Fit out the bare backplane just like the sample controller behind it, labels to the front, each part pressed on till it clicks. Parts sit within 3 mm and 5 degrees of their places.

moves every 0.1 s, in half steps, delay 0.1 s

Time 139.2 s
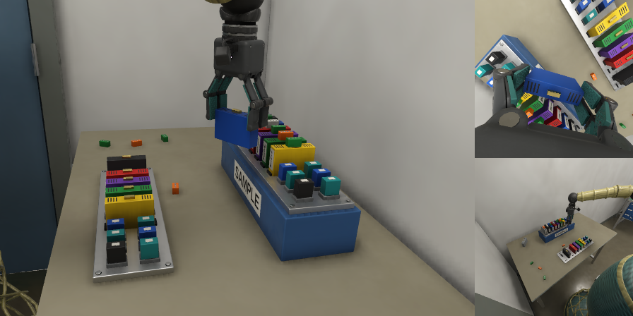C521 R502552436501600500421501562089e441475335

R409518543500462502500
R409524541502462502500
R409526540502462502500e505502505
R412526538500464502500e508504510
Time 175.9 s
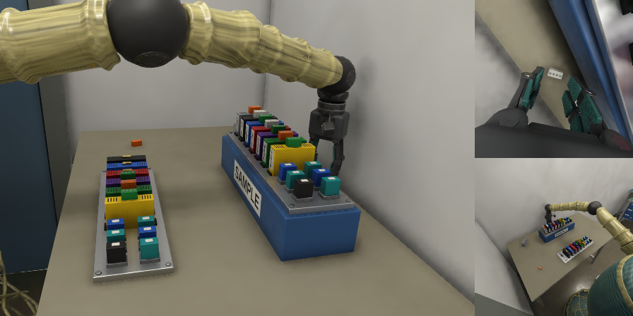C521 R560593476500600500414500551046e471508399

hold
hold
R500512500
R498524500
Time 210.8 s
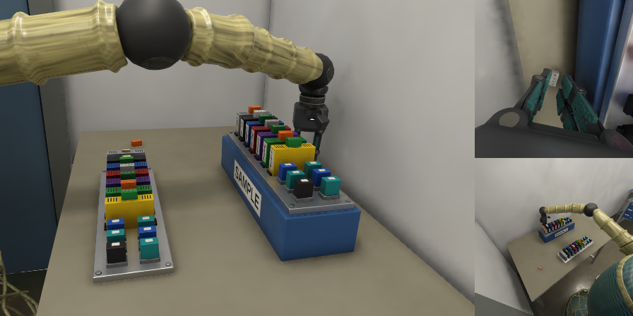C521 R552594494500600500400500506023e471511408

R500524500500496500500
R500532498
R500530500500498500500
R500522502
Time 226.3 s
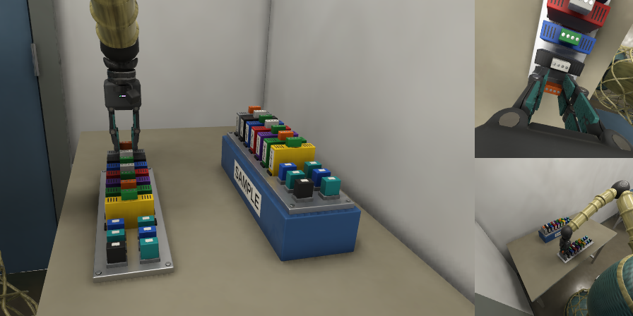C521 R439582481500600500404500473029e454471374

R498514498
R498512500
R498514500
hold
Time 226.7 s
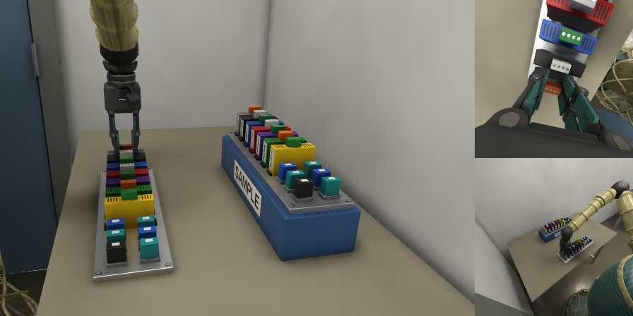C521 R439583480501600500404501473029e454471375

hold
R498508500
R498504500500500502514
R498502500500500502513
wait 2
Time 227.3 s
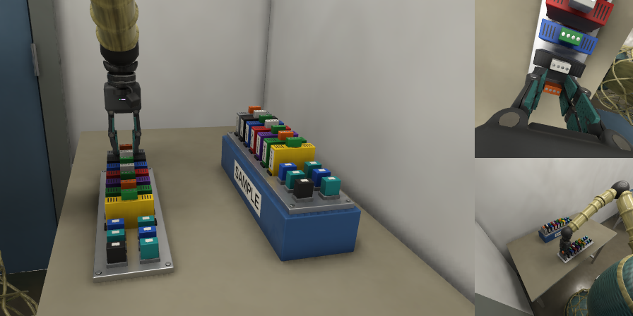C521 R438584480500600500404500473042e454471374

hold
R499496506
R497498512
R498508510
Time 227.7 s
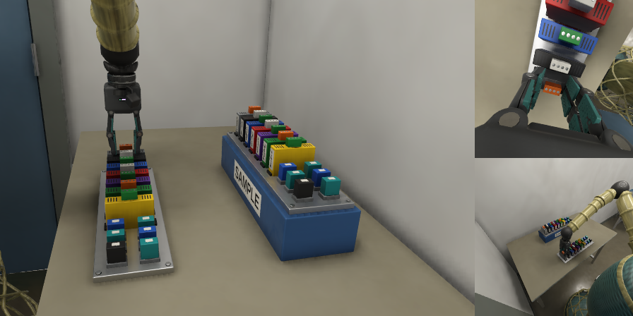C521 R438583481500600500404500473042e454471375

R499516504e508510508
R502504500e504506499
R502484500e495496493
R500456500e485482484
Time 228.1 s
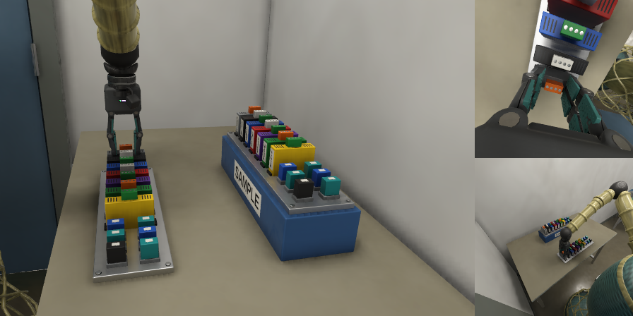C521 R438585482500600500404500473042e455472377

R498434500e480474477
R498422498e477472474
R500422498500500500518e475472476
R502432498e478476479
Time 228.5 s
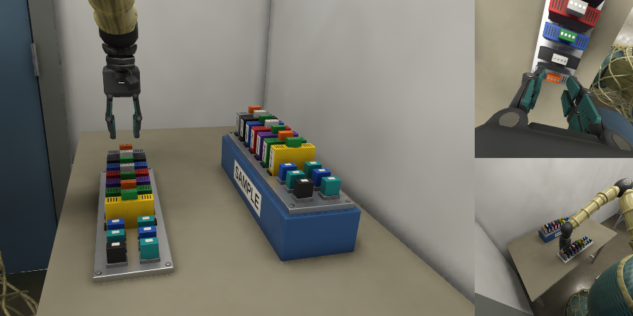C521 R438572482500600500404500473042e451467372

R500448500e485484486
R500466502
R500478502
hold
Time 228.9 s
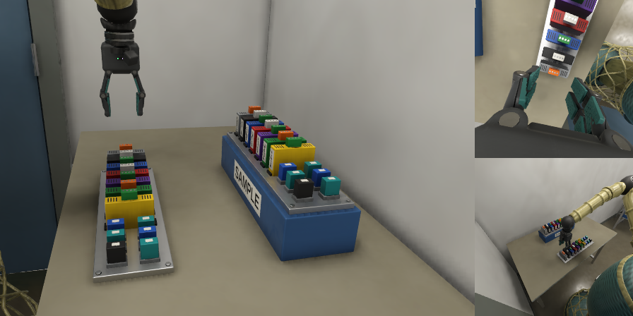C521 R438560482500600500404500473060e447463368

hold
hold
R500500500
hold
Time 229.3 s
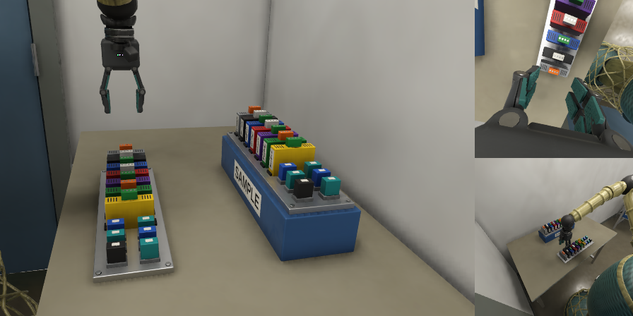C521 R438559482500600500404500473060e447462368

hold
hold
hold
hold
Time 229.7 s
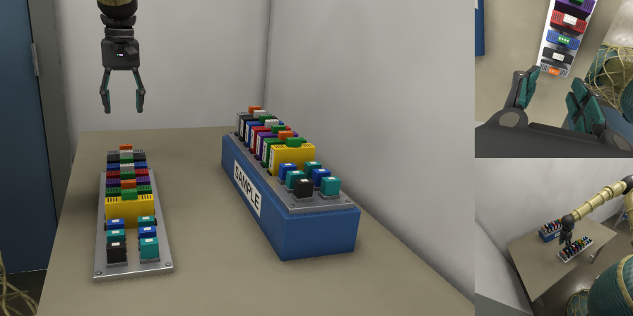C521 R438559482500600500404500473060e447462368

hold
hold
hold
hold
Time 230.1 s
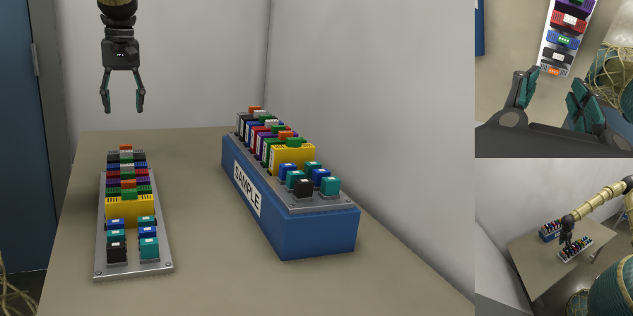C521 R438559482500600500404500473060e447462368

done
